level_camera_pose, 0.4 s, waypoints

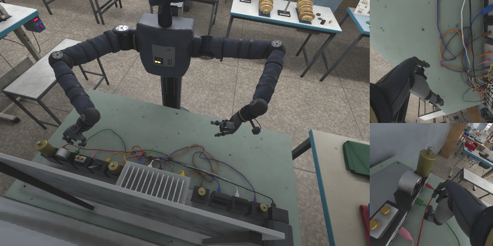R -484 792 400, -8 96 -27, -98 -3 19, 13, tips 18 27 107, 17 67 107, 7 44 74, -10 40 66, -21 39 60. L 185 708 459, -94 33 3, -33 -94 1, 71, tips 15 12 123, 15 -105 124, 7 -43 74, -10 -40 66, -22 -39 60. Base. Camera 862, 4 82 57, 100 -5 0
R379698350492596473402497519013t500500500i500500500m500500500r500500500l500500500 L546677365406533503467406501071t500500500i500500500m500500500r500500500l500500500 B500500500

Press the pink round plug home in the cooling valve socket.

R379698351491596474402496520012r500501500l499500499 L546677365406534503466406501070i500499499r500501500
